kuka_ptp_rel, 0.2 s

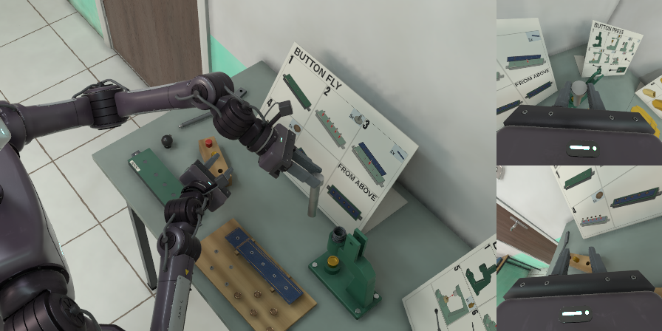R joints 24 17 -56 103 1 -36 -115, 549 124 131, 73 60 -34, 38 -76 -53, 36. L joints 63 14 -45 82 -56 -30 -91, 660 -95 285, 56 -64 -53, -59 -76 28, 31. Torso joints 711. Base. Camera 165 -725 1388, 28 52 -80, 88 -47 0

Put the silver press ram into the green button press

R: PTP_REL {A1 6.18, A2 -0.68, A3 -3.84, A4 -4.87, A5 -7.75, A6 0.89, A7 -7.19}
L: PTP_REL {A1 6.30, A2 -5.31, A3 -5.01, A4 -6.64, A5 0.11, A6 0.49, A7 -7.77}
L: GRIP(0.3)
